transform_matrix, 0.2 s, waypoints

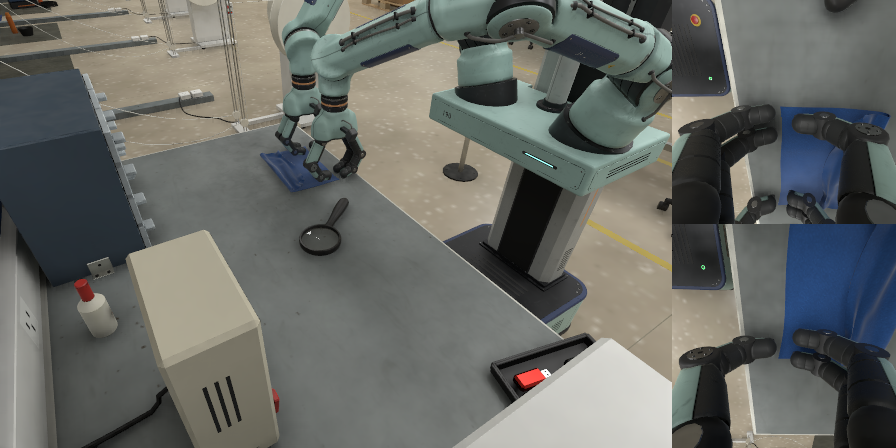R 587 -292 2, 0 0 -100, 100 -4 0, 17, tips 0 -20 158, 15 19 160, -15 19 159. L 593 -135 3, 0 0 -100, 100 5 0, 18, tips 0 21 159, 15 -19 160, -15 -19 160. Camera 1046 613 532, -41 -67 -61, -85 52 1
right matrix: 0.035 0.999 0.004 0.587 0.999 -0.035 0.000 -0.292 0.000 0.004 -1.000 0.002; gripper: 0.017; thumb: 0.000 -0.020 0.158; index: 0.015 0.019 0.160; middle: -0.015 0.019 0.159
left matrix: -0.053 0.999 0.001 0.593 0.999 0.053 0.002 -0.135 0.001 0.001 -1.000 0.003; gripper: 0.018; thumb: 0.000 0.021 0.159; index: 0.015 -0.019 0.160; middle: -0.015 -0.019 0.160

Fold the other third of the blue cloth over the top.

right matrix: 0.035 0.999 -0.002 0.589 0.999 -0.035 0.000 -0.293 0.000 -0.002 -1.000 -0.002; gripper: 0.010; thumb: 0.000 -0.016 0.159; index: 0.015 0.015 0.161; middle: -0.015 0.015 0.160
left matrix: -0.051 0.999 0.009 0.595 0.999 0.051 0.001 -0.134 0.001 0.009 -1.000 -0.002; gripper: 0.010; thumb: 0.000 0.018 0.159; index: 0.015 -0.014 0.160; middle: -0.015 -0.014 0.160
